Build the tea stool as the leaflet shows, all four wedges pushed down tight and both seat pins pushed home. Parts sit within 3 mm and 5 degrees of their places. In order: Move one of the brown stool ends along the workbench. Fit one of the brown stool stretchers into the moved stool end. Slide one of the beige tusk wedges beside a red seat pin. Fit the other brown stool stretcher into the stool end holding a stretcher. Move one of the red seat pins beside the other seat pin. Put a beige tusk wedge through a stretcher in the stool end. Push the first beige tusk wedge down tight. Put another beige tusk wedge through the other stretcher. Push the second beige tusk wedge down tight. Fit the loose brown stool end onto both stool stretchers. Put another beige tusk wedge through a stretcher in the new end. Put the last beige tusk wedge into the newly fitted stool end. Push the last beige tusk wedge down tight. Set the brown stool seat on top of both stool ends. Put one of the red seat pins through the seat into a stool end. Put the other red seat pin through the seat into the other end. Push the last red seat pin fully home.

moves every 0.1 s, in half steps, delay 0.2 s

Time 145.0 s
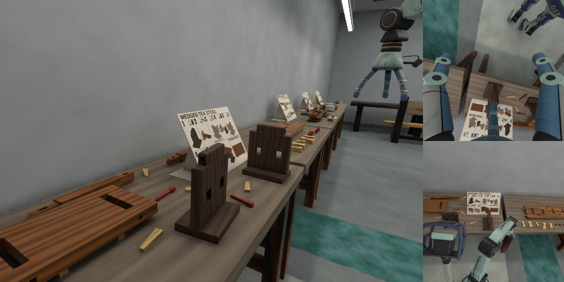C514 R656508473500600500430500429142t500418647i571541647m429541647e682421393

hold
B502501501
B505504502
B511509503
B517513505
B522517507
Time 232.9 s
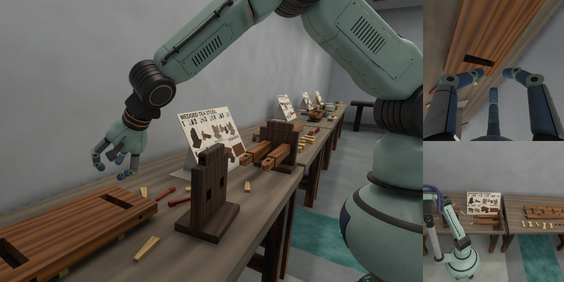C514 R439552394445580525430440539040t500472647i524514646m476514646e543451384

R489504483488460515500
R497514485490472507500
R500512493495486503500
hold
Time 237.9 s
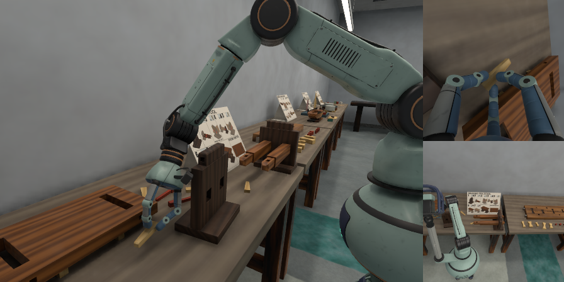C514 R468583378479582446405471493019t500481646i512507644m483510646e536465402

hold
hold
R502476518499500503500
R504450536502498506500
R508424549501496509500
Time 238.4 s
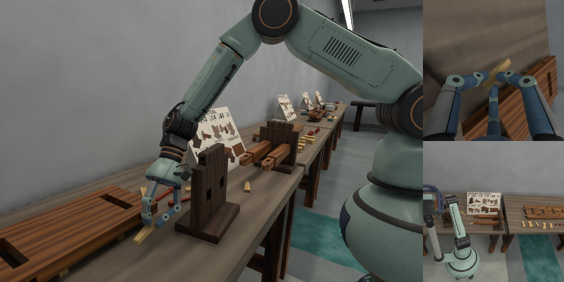C514 R468582378479582446405471493019t500481646i512507644m483510646e537463403

R513408556501496509500
R516404561501496509500t500503499i499500499m503496498
R521410565502494511500t500504499i498499499m505496498
R526416569503494512500t500505498i497499498m506495497
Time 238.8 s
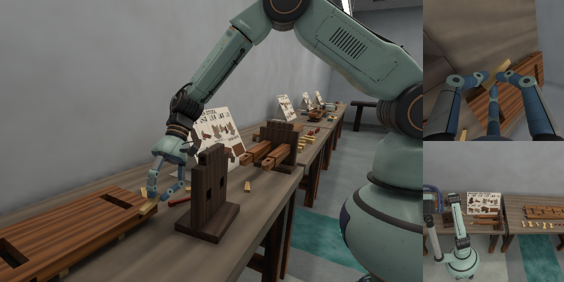C514 R470564390475580446407464491019t500481646i512507644m483510646e547451407

R531422570503494512500t500506498i497498499m507494497
R534432578504494514500t500506497i496498498m507493496
R533438588506492517500t500507497i496498498
R535450594508492519500m507492496
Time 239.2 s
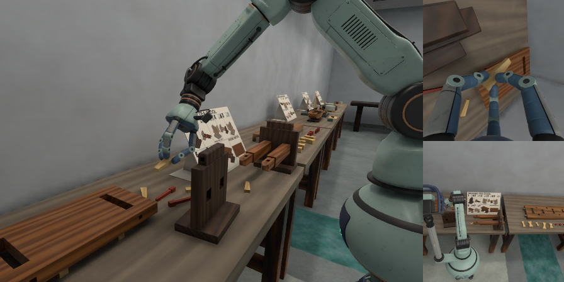C514 R476546405469579447412456486015t500482646i509505643m484510646e559441411

R536460600509492518500
R538470599510492520500i499499500
R539476596511492521500
R539480594511492521500
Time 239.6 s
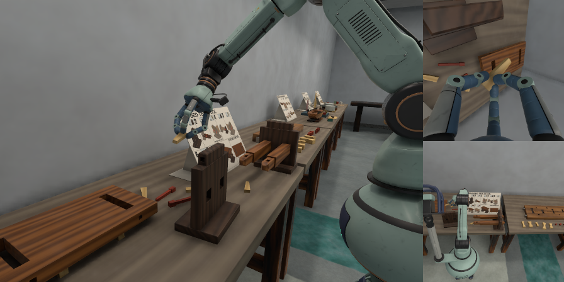C514 R483536424462577450419446479013t500483645i506504641m485510646e566438415

R543478596513494520500t500506498i501501501m505492497
R548476595516494521500t500503499i505503502m502494498
R551476593516494521500i505503503m501494499
R554478594517494520500i505503502m501495499
